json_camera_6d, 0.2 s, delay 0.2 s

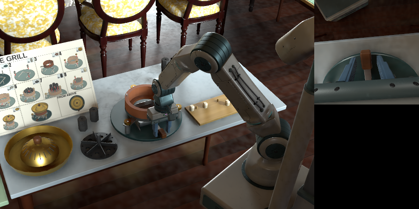R 18 105 1801, -3 77 64, -90 26 -35, 44. Base. Camera 1259, 3 -77 -63
{"arm": {"position": [0.018, 0.105, 1.801], "rotation": [0.437, 0.581, -0.687, -0.899, 0.261, -0.352], "gripper": 0.044}, "base": [0.000, 0.000, 0.000]}

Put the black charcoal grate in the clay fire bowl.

{"arm": {"position": [0.016, 0.063, 1.755], "rotation": [0.444, 0.579, -0.684, -0.896, 0.265, -0.357], "gripper": 0.044}, "base": [0.000, 0.000, 0.000]}
